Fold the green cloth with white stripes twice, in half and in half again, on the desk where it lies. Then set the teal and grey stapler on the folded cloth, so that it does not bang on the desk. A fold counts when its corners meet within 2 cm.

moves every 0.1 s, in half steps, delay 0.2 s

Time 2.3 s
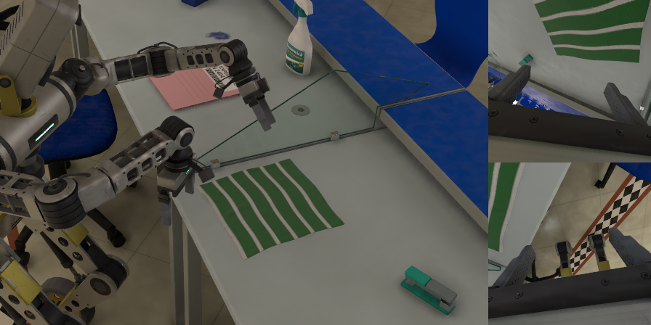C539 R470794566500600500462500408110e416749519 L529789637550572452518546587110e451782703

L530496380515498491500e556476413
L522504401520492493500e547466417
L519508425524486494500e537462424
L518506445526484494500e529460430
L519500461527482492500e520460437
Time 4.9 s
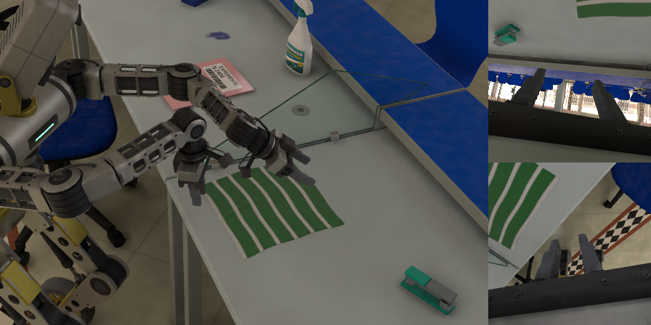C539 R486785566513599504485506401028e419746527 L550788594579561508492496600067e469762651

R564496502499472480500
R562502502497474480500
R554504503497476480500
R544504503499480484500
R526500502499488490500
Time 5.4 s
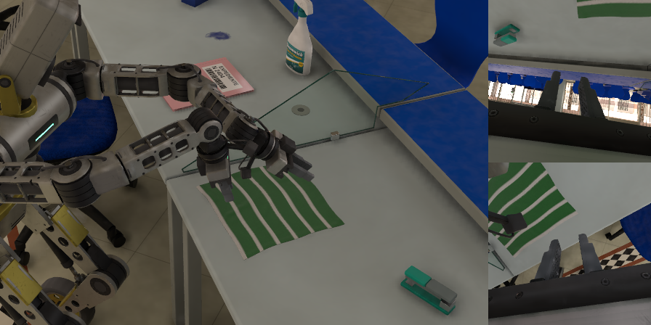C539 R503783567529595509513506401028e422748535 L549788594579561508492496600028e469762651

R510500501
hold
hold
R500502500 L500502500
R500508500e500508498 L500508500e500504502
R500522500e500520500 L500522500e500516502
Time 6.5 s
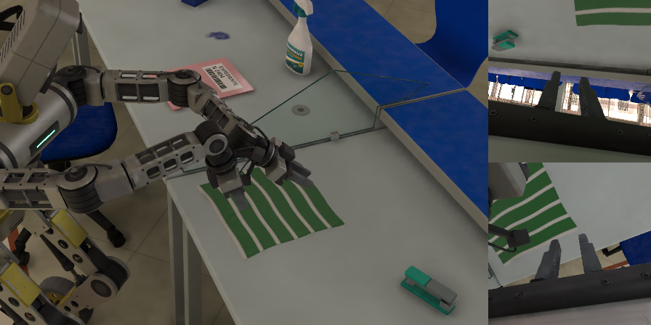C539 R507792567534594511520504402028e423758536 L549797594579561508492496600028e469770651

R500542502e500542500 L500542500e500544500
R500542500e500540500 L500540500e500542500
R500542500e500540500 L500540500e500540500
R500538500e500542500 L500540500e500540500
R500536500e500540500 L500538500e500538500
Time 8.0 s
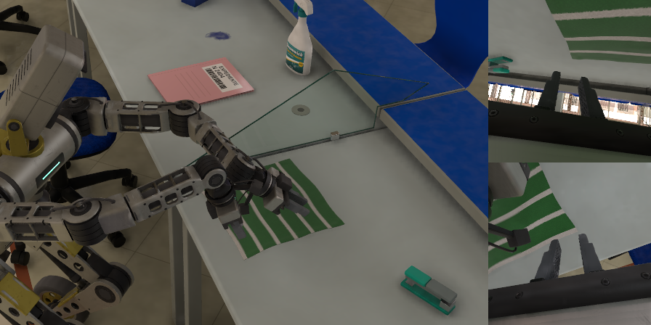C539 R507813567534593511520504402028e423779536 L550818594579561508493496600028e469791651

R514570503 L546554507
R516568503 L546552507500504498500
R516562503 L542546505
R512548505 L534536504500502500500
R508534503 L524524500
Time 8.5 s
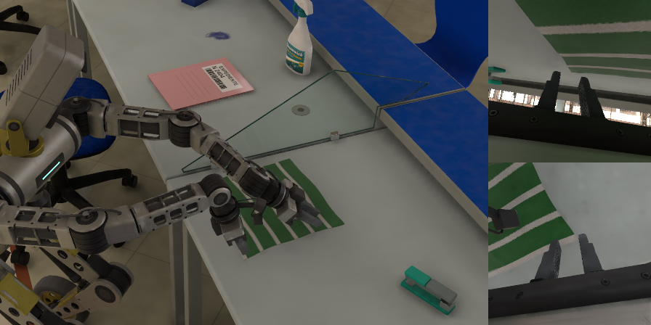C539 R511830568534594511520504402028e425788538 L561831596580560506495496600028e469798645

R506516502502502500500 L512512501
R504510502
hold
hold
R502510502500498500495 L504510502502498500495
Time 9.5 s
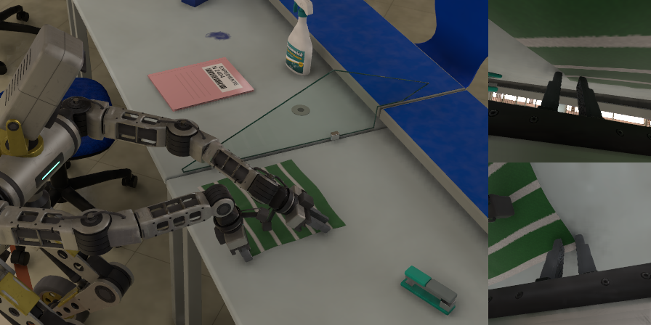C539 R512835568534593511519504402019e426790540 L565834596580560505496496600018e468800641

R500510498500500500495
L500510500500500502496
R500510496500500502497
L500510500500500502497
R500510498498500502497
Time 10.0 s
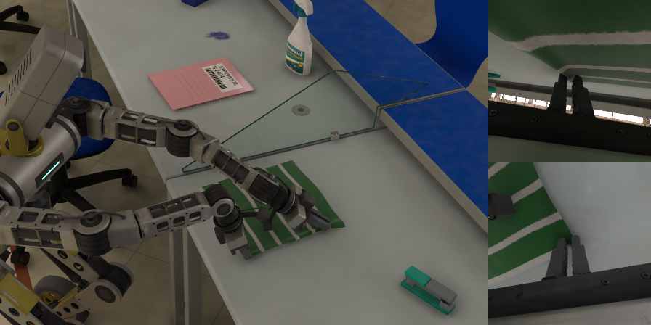C539 R513835569534593512520505402002e426790540 L565834596580560506496496600009e468800641

L500510500500500502497
hold
R500510498500500502504
R498498500 L500498504
R496476506 L496476508498498506500
R493446516502498500500 L491448515496494508504
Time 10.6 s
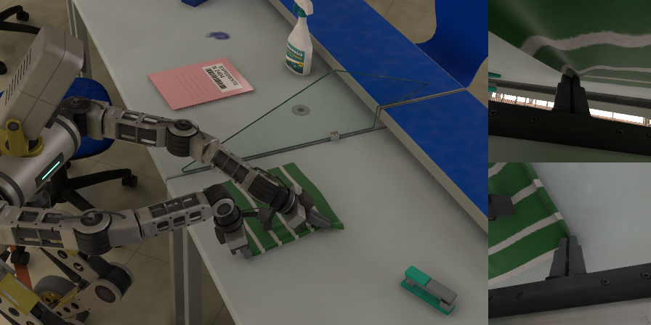C539 R513835569534593512520505402002e426790540 L565834596580560506496496600002e468799641

R490424525504496500500 L487424523494492508500
R486420533504494500500 L484420531493490512500
R481420543504494500500 L479422539493486518500e499448514
R479426547506492500500 L475428545493484520500e497446514
R477436553508492501500 L475436550491482519500
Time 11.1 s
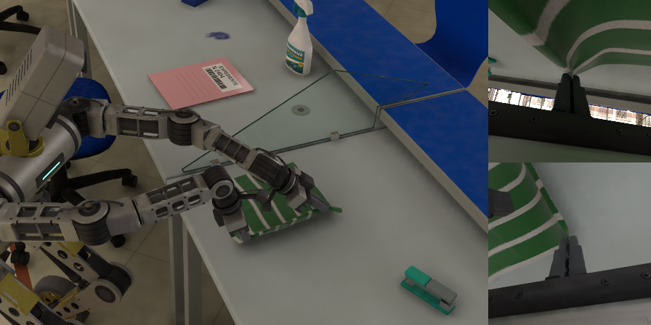C539 R510819575533593515523507403002e425780543 L562818602574567508489500599002e469789646

R476448555508492501500 L475450552491480521500
R474456554506492500500 L475458552493478522500
R474468554506490502500 L473468552493478520500
R472476558508490504500 L472476554493478518500
R472484558510490507500 L472486558495478516500
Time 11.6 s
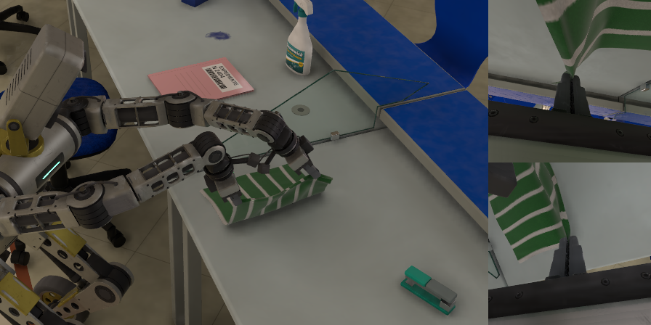C539 R503803590531592523531514406002e424774548 L554803617556581514469504595002e468780649

R472492554508490506500 L474494554495478514500
R479498541506492504500 L481500541495482512500
R491500519 L491502519
hold
hold
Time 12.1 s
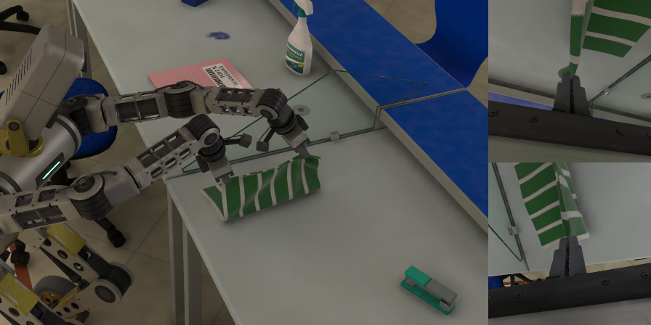C539 R497801602525592530536520409002e424773551 L549801629544588519454504589002e467778654

hold
hold
L500500500
R500500500
hold
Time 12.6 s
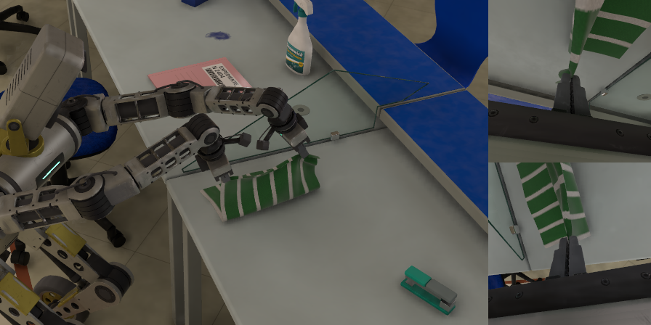C539 R497801602525592531537520409002e424773552 L549801629544588519454504589002e467778654

hold
hold
hold
hold
hold
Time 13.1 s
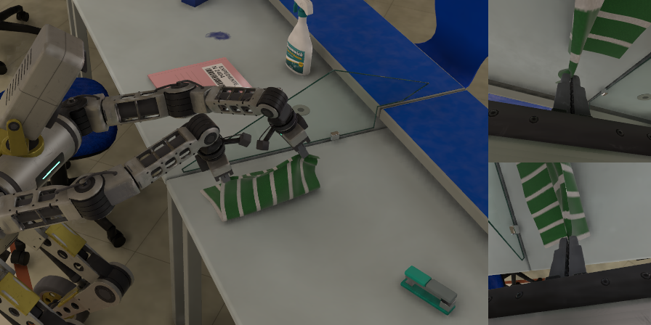C539 R497801602525592531537520409002e424773552 L549801629544588519454504589002e467778654

hold
R493504514502498500500 L495504514500492504500
R486510529504494500500 L488510529499484510500
R479518541506492502500 L481520541497480512500
R475528547508492503500 L477530547497476514500
R473542548508490503500 L479544549499474516500
R475552545508490503500 L481554545501474518500
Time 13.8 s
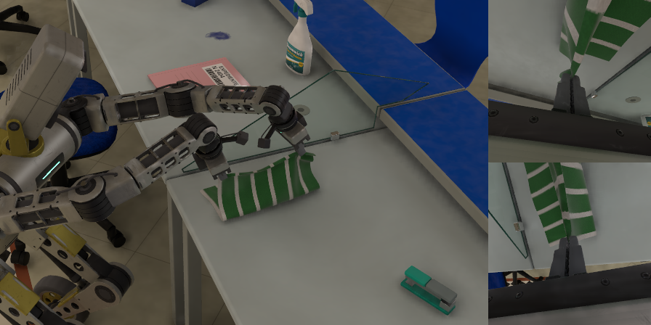C539 R494804609523591534540523411002e425776551 L546804635536591523444502583002e468779657

R477562543508492503500 L481566545501476518500
R477572541506494500500 L481574543503478516500
R480576537506494500500 L483578539503482514500
R482574529504494500500 L488576531503486512500
R487566519502496500500 L493564522501490510500
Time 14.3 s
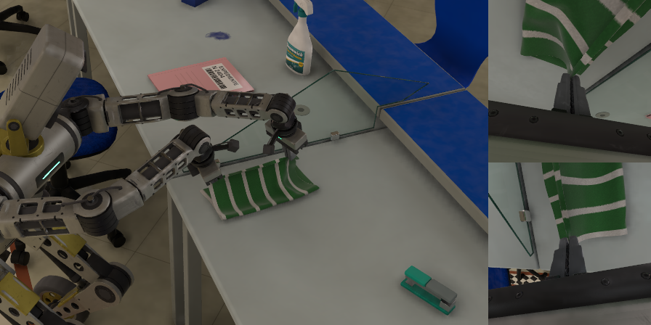C539 R488820620519589542546529416002e426787548 L541821647516594529428491568002e469788661

R491552511502498500500 L495550514501494508500
R494528506 L497528508
hold
hold
hold
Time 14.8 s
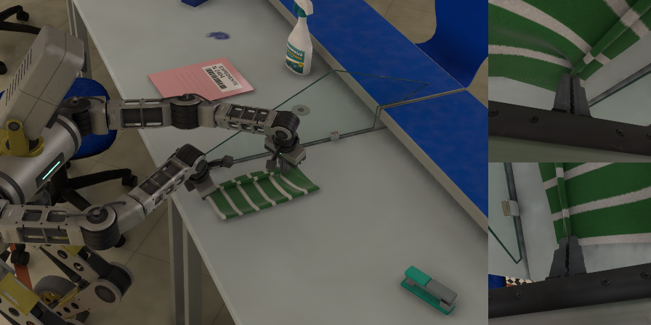C539 R485833625518588544548531418002e427793547 L539834652507595531424484564002e469793661

R500500498500500502513 L502498500500500500513
hold
hold
hold
R498496502 L500498502
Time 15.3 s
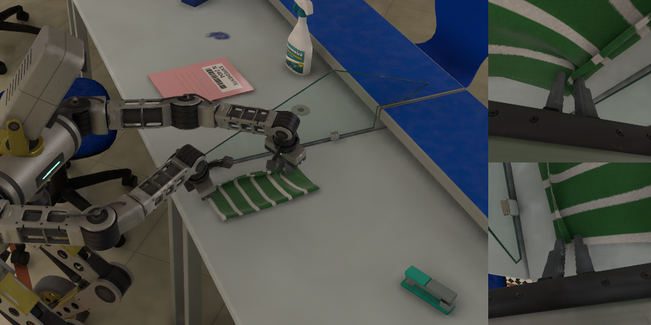C539 R485833625518588544548532418015e427793547 L539834652507595531424484563015e469792661

R481490511 L493486510506498502500
R467478520 L485470517510500505500e499482508
R466448504 L478442503508506504500e495470516
R473420480 L471426486502512506500e495468514
R472408460498504502500 L468438474497522508500e495474520
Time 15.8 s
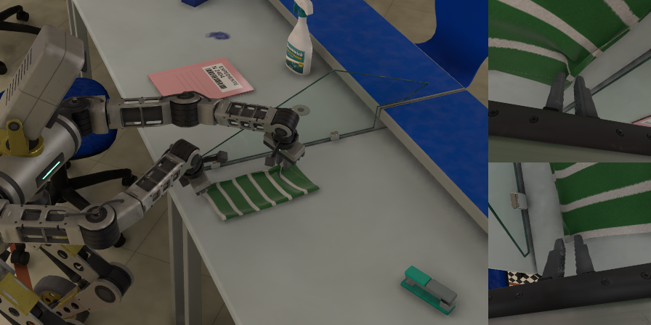C539 R480827627518588544548531418015e426790545 L537827653505593536426480564015e469789663

R467414450496508506500 L468466474495530512500
R462422441493510510500 L469480476495534512500
R456428433493514512500 L470484474495536512500
R454430429491516511500 L470482474495536512500e497486516
R454432429491516513500 L470482474495534512500e495478514
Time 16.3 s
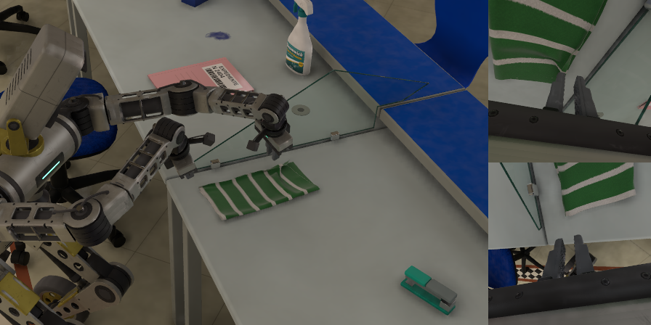C539 R470805613517591539539530413015e422777534 L528817647506595531448476582015e468785668

R452432429491516513500 L469482476495534512500e493478516
R452432429491516511500 L469484476495536512500e493482516
R453434427489516511500 L470482474495536510500e493482514
R451440425489518511500 L470482474495534510500e493484510
R447448418489518511500 L469484476495534510500e496486508
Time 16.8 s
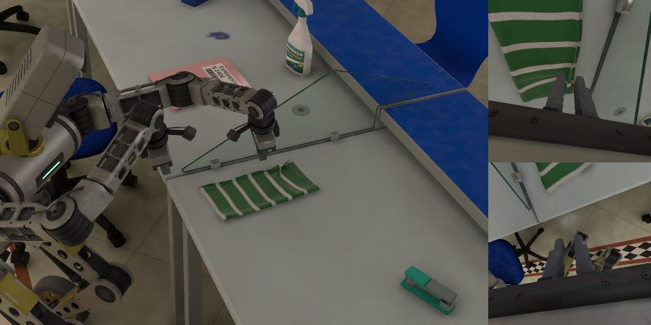C539 R458787594512595529523526406015e414766524 L520812640506597525480476595015e466780673

R445458414487520511500e445456454 L469486476495536510500e495488510
R444470410487522513500e429446451 L470488474496536508500e493484510
R440480408487522513500e421452451 L470490474496536508500e493482510
R440490406487522511500e423466451 L470492474496536508500e491482509
R440498408485522509500e421474453 L469496476496536508500e491482509
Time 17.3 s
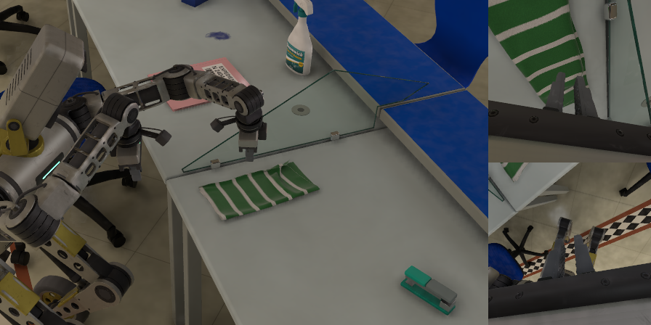C539 R442777570507598517502517401015e398754511 L512808633506598520514480597015e465776675

R440502408485522509500e423484457 L469498476494536506500e493482512
R440502408485522509500e420484463 L469500476494536506500e491482509
R445502416485520509500e422482473 L470502474496536506500e492482507
R456502433488516505500e437490480 L470502474496536506500e494484504
R474500462494510504500e467498490 L470502474496536506500e496492504
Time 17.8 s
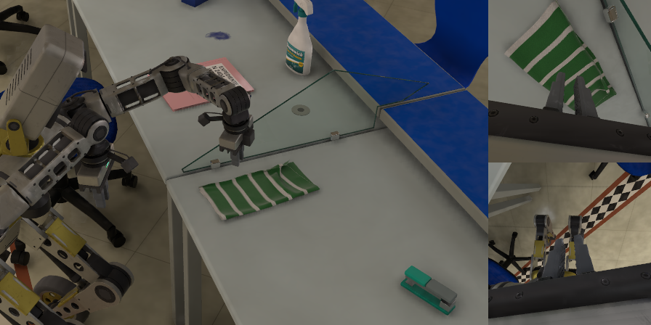C539 R426777546501600503481504402015e376749500 L503808626506599514547485587015e462771678

R493500486 L471502476496536506500e498498504
L471502476496536504500
L470502474494536504500
L470502474494536504500
L469502476496536502500
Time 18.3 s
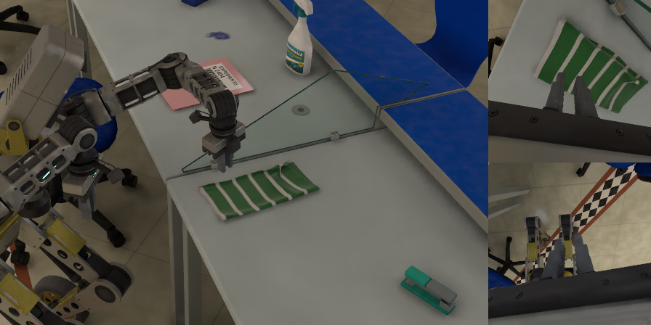C539 R423777541500600501477501403015e372749498 L495808619505600507574491567015e462770679

L473500478496532502500
L477500481496526502500
L487502489498516502500
hold
L500500500500500500500
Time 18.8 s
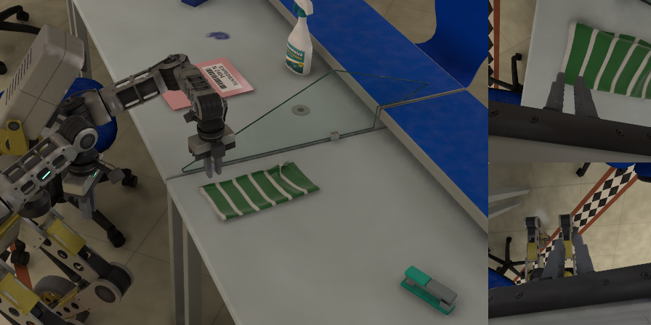C539 R423777541500600501477501403015e372749498 L489809614505600503589494546015e462771679

hold
L502500502500498500513
L509500509500488498500
L519500515500478498500
L529498520500470498500
L533498524500464498500
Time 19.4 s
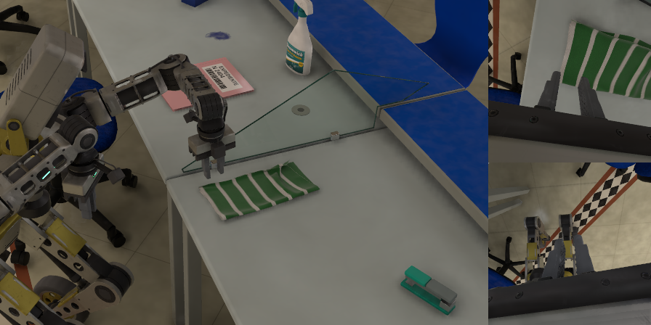C539 R423777541500600501477501403015e372749498 L491809616506600503585493552028e462772679

L534498526500462496500e496494506
L534498526502462496500e496494504
L534498526500462496500e498496502
L535500524500462496500
L534498526500462494500
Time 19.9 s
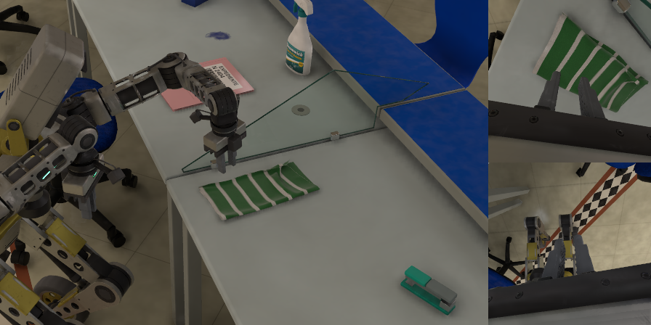C539 R423777541500600501477501403015e372749498 L500808623507600506562491578028e461771680

L534498526500462494500
L534498526500462496500
L535500524500464496500
L533500524500464494500
L534498526498462494500
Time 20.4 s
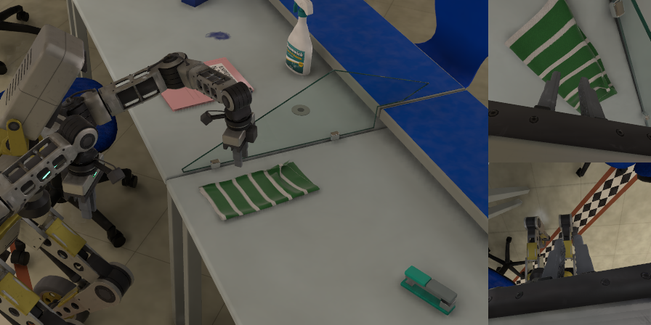C539 R423777541500600501477501403015e372749499 L509808630508599509530489595028e461771680

L534500526498462494500
L533504524500462494500
L533506524501462492500e500496494
L533508524499462492500e500496496
L531510524498464494500
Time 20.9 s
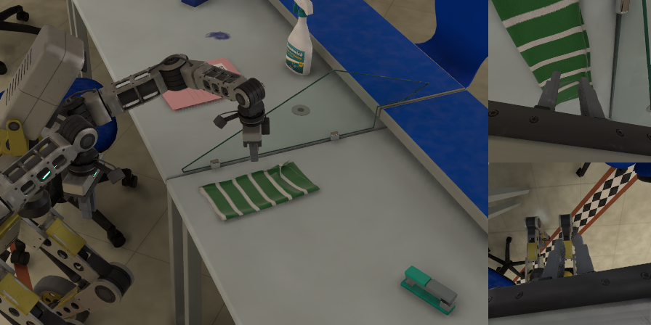C539 R423777541500600501477501403015e372749499 L518809636511599512495489599028e462771679

L531516522498464494500
L531516522499462492500
L531514524499462492500
L529514522499464492500
L531516522499464492500
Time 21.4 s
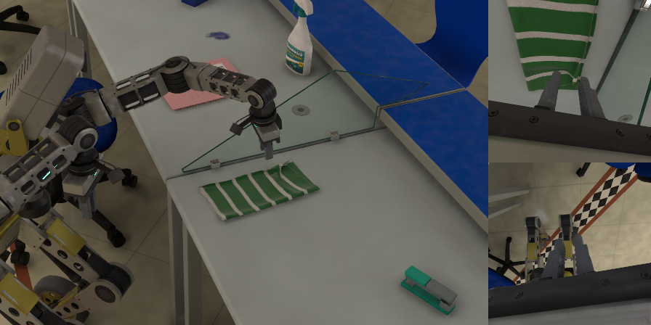C539 R423777541500600501477501403015e372749499 L527812643512598514457492590028e463773677

L531514522499462492500
L531514524499462492500
L531514522499464492500
L529514522497464492500
L529514522497466492500
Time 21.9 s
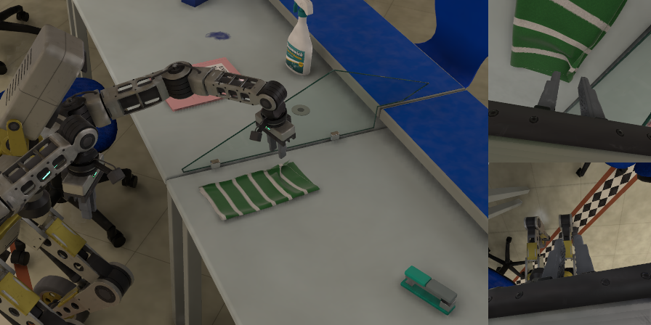C539 R423777541500600501477501403015e372749499 L535816649514598517431497572028e465775673

L527512520499468492500
L523512517499472492500
L519510515498476494500
L511504509
L504500502500496498500
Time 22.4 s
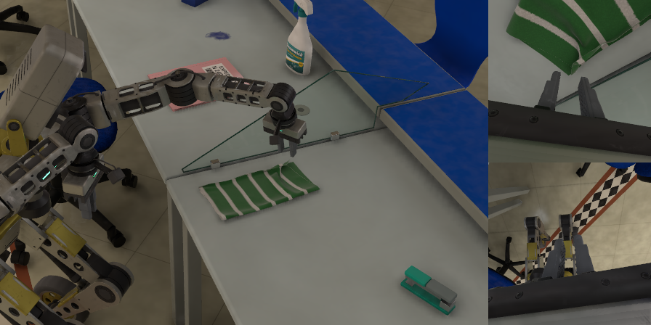C539 R423777541500600501477501403015e372749499 L541819654515597519413504550028e466778669

hold
L500500500
L500502500502500500500
L498514504510500503500
L496526506518498507500e502504476
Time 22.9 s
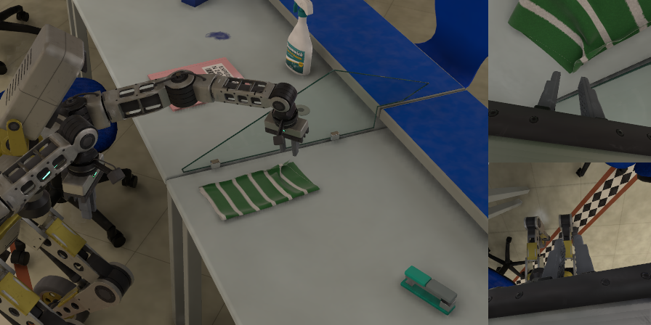C539 R423777541500600501477501403015e372749499 L542819654516597519412505548028e467778668

L494536508522498507500
L493538510520498505500
L497542514516498505500
L501542514
L503534514504500500500
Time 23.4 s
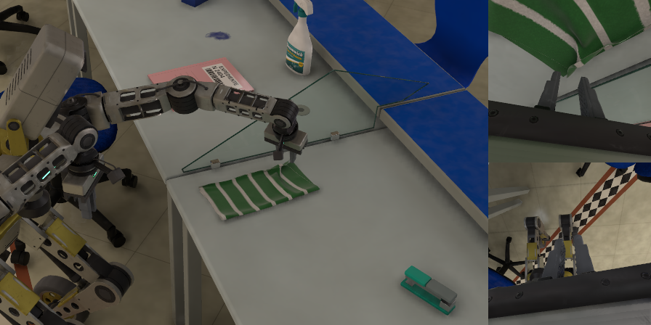C539 R423777541500600501477501403015e372749498 L540829657510593535412492546028e468781664

L501526512
hold
L500504502
hold
hold
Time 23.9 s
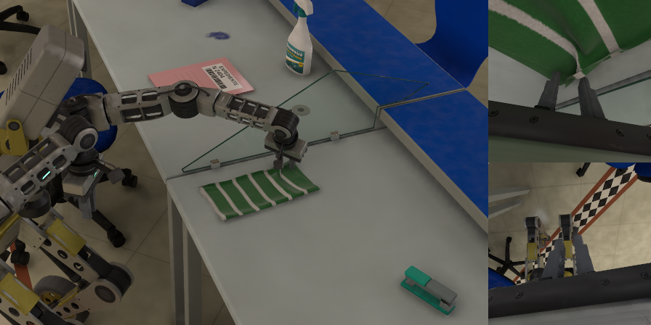C539 R423777541500600501477501403015e372749498 L541834659510592537412491546028e468784665

L500500498500500500495
hold
L500500500500500500495
hold
L500500500500500500495
hold
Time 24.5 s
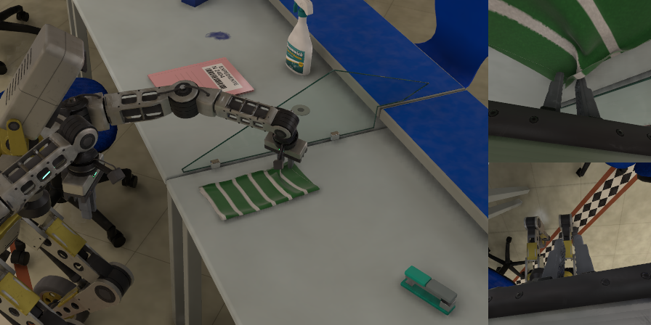C539 R423777541500600501477501403015e372749498 L541834659510592537412491546019e468784665

L500500500500500500495
hold
L500500500500500500497
hold
L500500500500500500497
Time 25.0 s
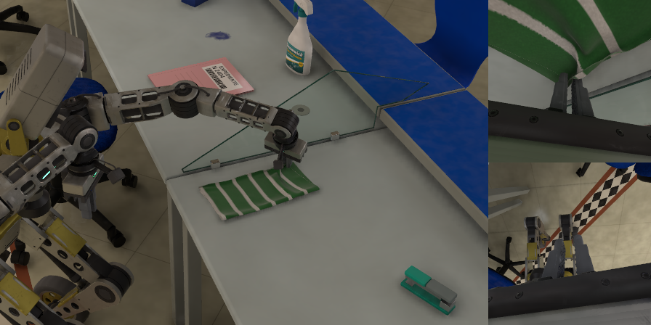C539 R423777541500600501477501403015e372749498 L541834659510592537412491546002e468784665

hold
L502494502502506502500
L504484504504518506504
L506482504507528508500
L506488506509530509500
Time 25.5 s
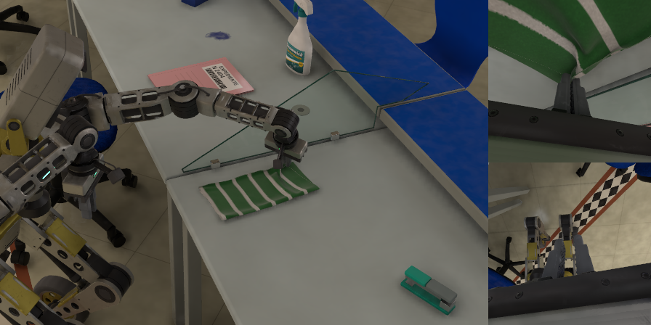C539 R423777541500600501477501403015e372749498 L541833659510592538415489551002e468784664

L508494506509530509500
L508500506509532511500
L506508504509530509500
L506514504507524508500
L504514504506516506500
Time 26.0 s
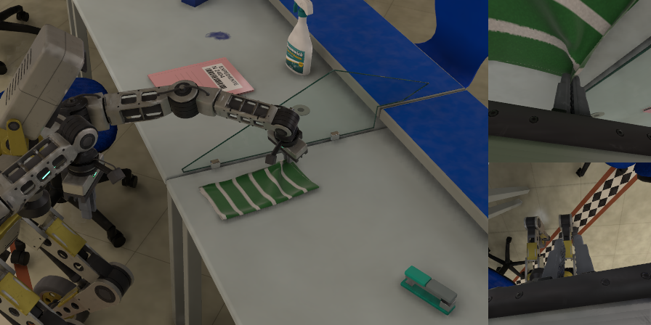C539 R423777541500600501477501403015e372749498 L543832661514590542434477571002e468784664

hold
hold
hold
L500500500500500500512
hold
hold
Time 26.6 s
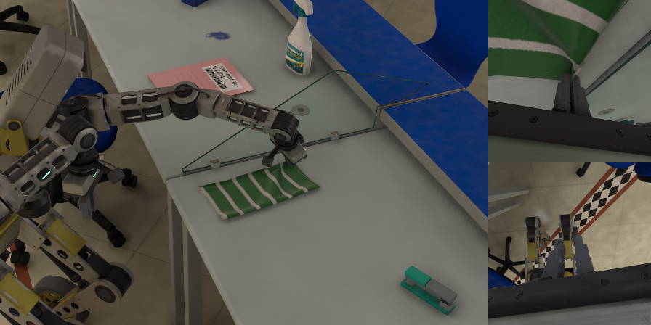C539 R423777541500600501477501403015e372749498 L543834661514589543440473575002e468785664

hold
L500500502
L495498518506498502500
L492490530512498505500
L495468512510500501500
L501448484500504496500e497466492
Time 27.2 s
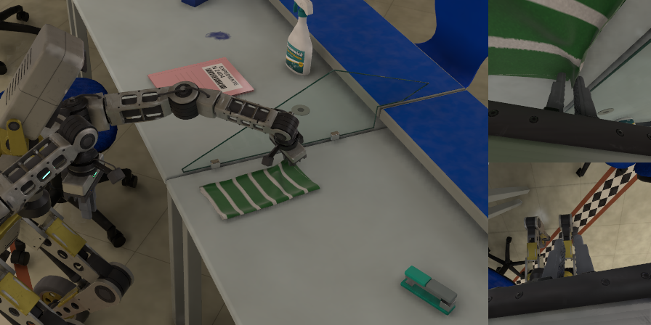C539 R423777541500600501477501403015e372749498 L543833664513588546440470574014e468784664

L498444466488510499500e496466496
L493454459480514507500e492474501
L489466459475516508500
L489468459475516508500
L488472463478514507500
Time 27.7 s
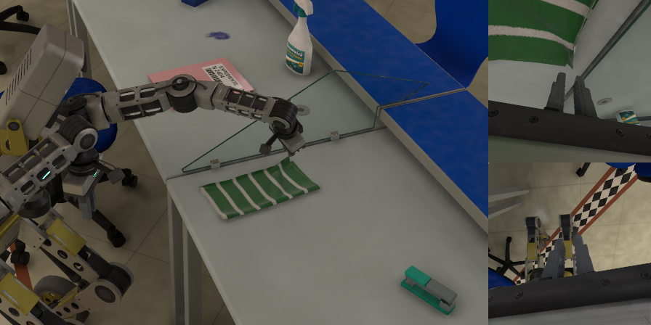C539 R423777541500600501477501403015e372749498 L542821658515591538446475581014e467777665

L490476469482512505500
L493486484490508503500
hold
hold
hold
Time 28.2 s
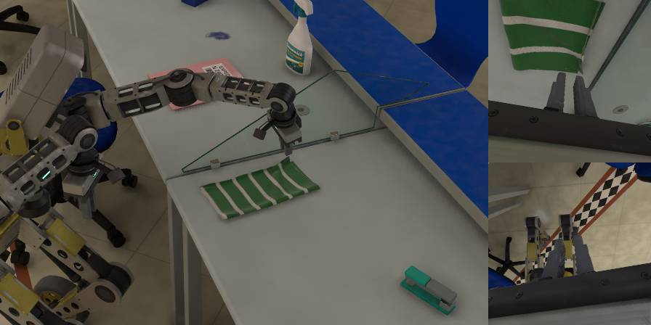C539 R423777541500600501477501403015e372749498 L539815650514597522456486589014e466775666

L505518508510496501486
L511536519520494501500
L512548525526492500500
L514548527528490500500
L512548529526492500500
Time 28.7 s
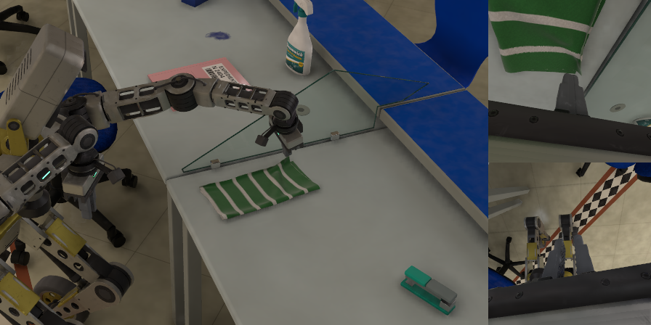C539 R423777541500600501477501403015e372749498 L541822653512593534453475585000e468778661

L508544529522494499500
L502536530514496499500
L498530528
L494520532
L494512530
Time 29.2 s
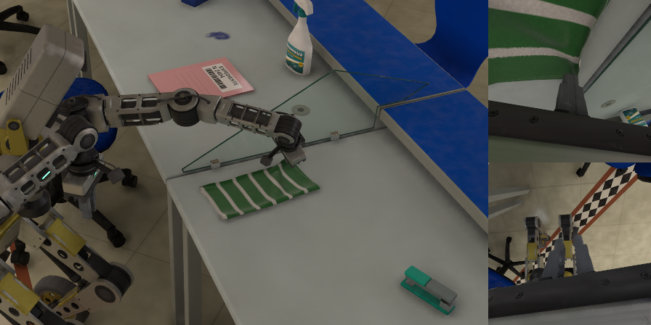C539 R423777541500600501477501403015e372749498 L542833661510586549449462577000e469785658

L495508520
L497508512
L503506508
L510506505
L512506503
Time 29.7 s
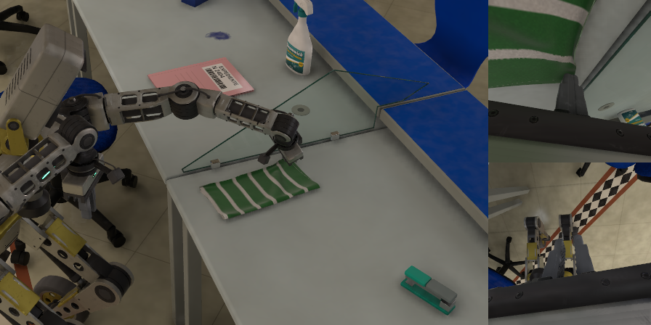C539 R423777541500600501477501403015e372749498 L542834666511586549449462577000e468785664

R500500500 L512506501
L508506501
hold
hold
L502490498500502496514
